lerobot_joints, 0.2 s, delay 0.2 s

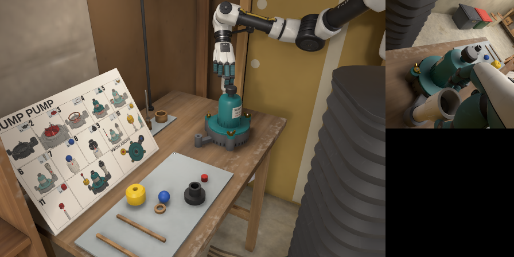R joints 20 46 82 83 -108 -92, 392 -422 966, 1 1 -100, -11 99 1, 51, tips 15 14 124, 24 79 125, 6 80 125, -10 40 66, -22 39 59. Torso joints 462. Base. Camera 441 643 1410, 6 -85 -52, -100 -7 0
{"j1.pos": 19.8, "j2.pos": 46.1, "j3.pos": 81.8, "j4.pos": 82.8, "j5.pos": -108.1, "j6.pos": -91.6, "grip.pos": 53, "thumb_x.pos": 15.1, "thumb_y.pos": 13.9, "thumb_z.pos": 124.4, "index_x.pos": 23.6, "index_y.pos": 79.2, "index_z.pos": 125.1, "middle_x.pos": 6.3, "middle_y.pos": 80.3, "middle_z.pos": 125.3, "ring_x.pos": -9.5, "ring_y.pos": 40.5, "ring_z.pos": 65.6, "little_x.pos": -21.6, "little_y.pos": 39.3, "little_z.pos": 59.1, "t1.pos": 462.4, "forward.pos": 0.0, "left.pos": 0.0, "turn_left.pos": 0.0}

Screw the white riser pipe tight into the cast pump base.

{"j1.pos": 21.3, "j2.pos": 45.0, "j3.pos": 80.5, "j4.pos": 81.0, "j5.pos": -111.0, "j6.pos": -94.0, "grip.pos": 27, "thumb_x.pos": 18.8, "thumb_y.pos": 54.8, "thumb_z.pos": 111.7, "index_x.pos": 21.7, "index_y.pos": 59.1, "index_z.pos": 121.3, "middle_x.pos": 5.3, "middle_y.pos": 61.2, "middle_z.pos": 119.9, "ring_x.pos": -9.5, "ring_y.pos": 40.6, "ring_z.pos": 62.7, "little_x.pos": -20.6, "little_y.pos": 39.3, "little_z.pos": 57.1, "t1.pos": 462.4, "forward.pos": 0.3, "left.pos": 0.0, "turn_left.pos": 0.0}
